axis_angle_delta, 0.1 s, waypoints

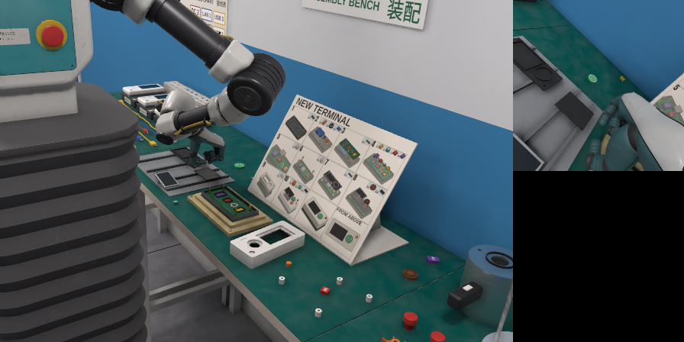R 156 -462 62, 4 1 -100, 19 -98 0, 12, tips 18 27 106, 17 66 108, 6 43 74, -10 40 66, -21 39 59. Base. Camera -964 152 625, 75 -53 -41, -56 -83 5

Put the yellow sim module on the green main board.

position: 0.6 -0.4 -0.2; rotation: -0.03 0.83 0.56 0.9; gripper: 1.3; thumb: 0.0 0.0 0.1; index: 0.0 0.0 0.1; middle: 0.0 0.0 0.0; ring: 0.0 0.0 0.0; little: 0.0 0.0 -0.1
